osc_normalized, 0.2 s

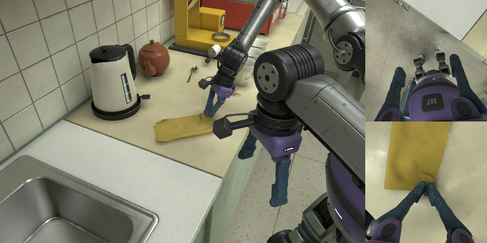R 344 -496 21, 33 -1 -94, -5 -100 0, 2. L 443 -40 224, 0 0 -100, 0 -100 0, 100. Camera 687 244 623, -25 -74 -62, -95 31 0

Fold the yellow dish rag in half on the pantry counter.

[0.000, 0.000, 0.000, 0.000, 0.000, 0.000, 0.75, 0.000, 0.000, 0.000, 0.000, 0.000, 0.000, -1.00]
